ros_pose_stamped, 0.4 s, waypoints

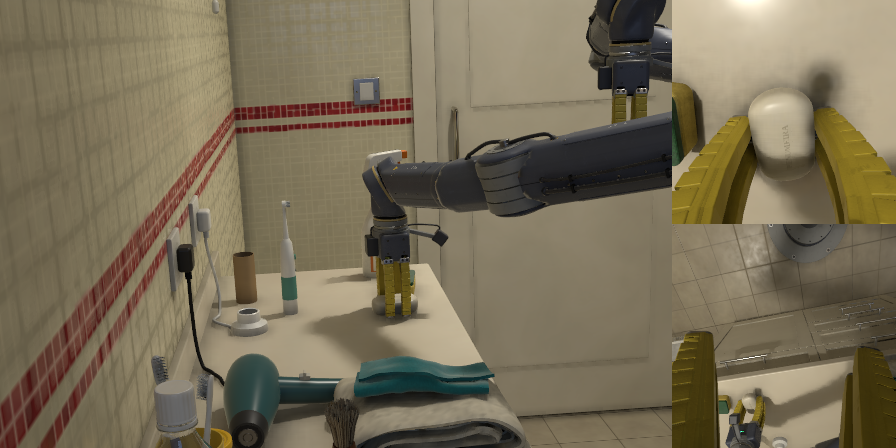R 365 0 305, 0 0 -100, -33 94 0, 110. L 778 62 8, 0 -1 -100, -66 75 0, 51. Camera -31 1419 533, 55 -80 -22, -83 -56 -5
right_pose: {position: {x: 0.3651, y: -0.0002, z: 0.3051}, orientation: {x: 0.167, y: -0.986, z: -0.001, w: 0.001}}
right_gripper: {position: 0.1101}
left_pose: {position: {x: 0.7783, y: 0.0625, z: 0.0082}, orientation: {x: 0.353, y: -0.936, z: 0.003, w: 0.001}}
left_gripper: {position: 0.0507}

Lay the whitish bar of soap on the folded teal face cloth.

right_pose: {position: {x: 0.3652, y: -0.0001, z: 0.3051}, orientation: {x: 0.167, y: -0.986, z: -0.001, w: 0.001}}
right_gripper: {position: 0.1102}
left_pose: {position: {x: 0.7564, y: 0.0961, z: 0.0981}, orientation: {x: 0.353, y: -0.936, z: 0.003, w: 0.000}}
left_gripper: {position: 0.0424}
